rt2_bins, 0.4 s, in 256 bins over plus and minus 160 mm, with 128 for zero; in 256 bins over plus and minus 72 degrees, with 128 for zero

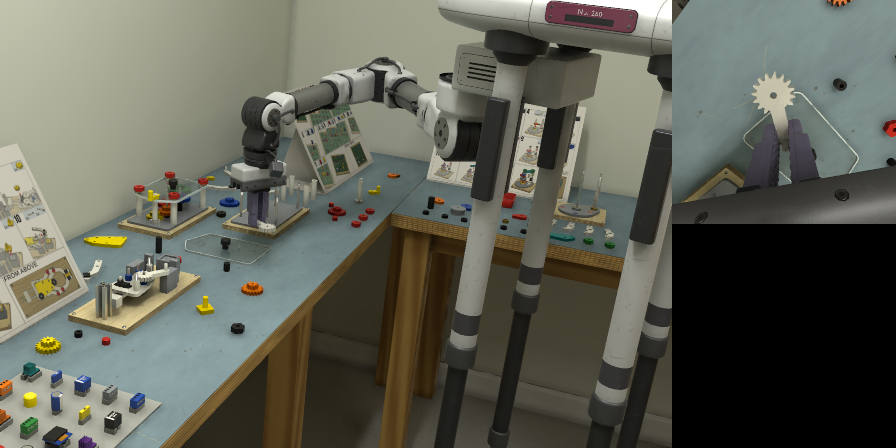R 613 161 99, -1 0 -100, 25 97 0, 11. Base. Camera -372 1383 661, 51 -79 -34, -82 -57 9

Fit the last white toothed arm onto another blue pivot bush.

0 152 217 141 128 128 108 255 128 128 128
